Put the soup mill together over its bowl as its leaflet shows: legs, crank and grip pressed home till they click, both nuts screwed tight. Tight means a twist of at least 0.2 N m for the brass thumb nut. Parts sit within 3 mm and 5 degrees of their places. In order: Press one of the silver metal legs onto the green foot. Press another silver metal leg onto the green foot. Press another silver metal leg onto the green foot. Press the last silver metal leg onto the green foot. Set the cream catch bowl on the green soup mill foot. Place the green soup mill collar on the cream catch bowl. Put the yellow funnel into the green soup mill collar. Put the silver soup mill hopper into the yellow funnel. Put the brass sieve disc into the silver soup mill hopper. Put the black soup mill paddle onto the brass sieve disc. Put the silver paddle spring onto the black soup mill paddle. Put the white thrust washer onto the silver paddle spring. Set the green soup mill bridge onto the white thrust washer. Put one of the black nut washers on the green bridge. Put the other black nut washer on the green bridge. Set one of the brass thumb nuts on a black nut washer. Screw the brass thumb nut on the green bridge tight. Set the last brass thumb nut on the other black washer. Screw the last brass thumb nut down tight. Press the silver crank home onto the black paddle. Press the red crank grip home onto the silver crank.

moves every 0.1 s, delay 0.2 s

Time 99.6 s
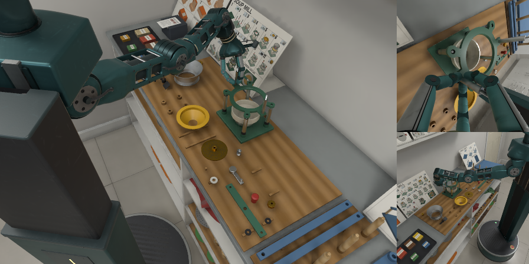C549 R537678467520581445449461424006t500490651i509505652m488507652e478627432

Rt497519489i465490472m528484479
Rt497519489i465490472m529483478
Rt497519489i465490472m530483477
R500500500500500500500t498514492i474489480m524486484
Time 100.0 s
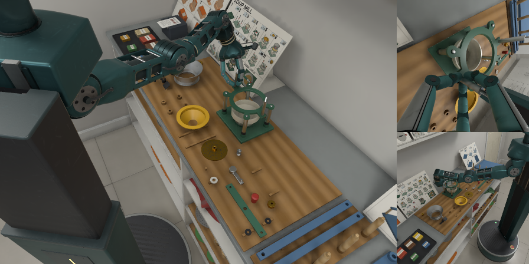C549 R537679467520581445449461424006t500490651i509505652m488507652e478628432

Rt499505498i490497495m509495496
Rt500499500i501500500m499500500
Rt500499500
Rt500498499i501501499m499501499
Ri501501499m499501499
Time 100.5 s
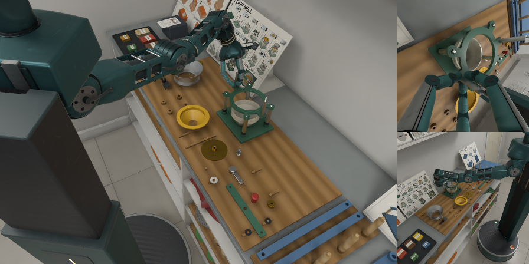C549 R537679468520581445449461424011t500488651i511507653m486508653e478627432

Rt500494500i506503499m496502499
Rt500489501i511506500m491505500
Rt500490502m493504501
Ri505503501
R500499499
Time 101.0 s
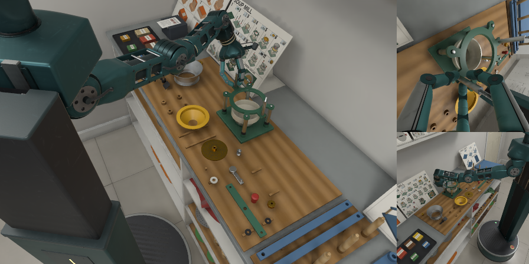C549 R537679467520581445449461424030t500478652i520512652m479512652e478627432

R500493499t500499500
R500486500t500499500
R500476501
R499470500
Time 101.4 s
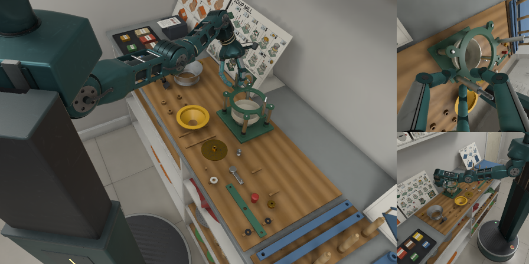C549 R537678467520581445449461424033t500475652i522513653m478513652e478627432

R500466500
R500466499
R500470499
R500478500
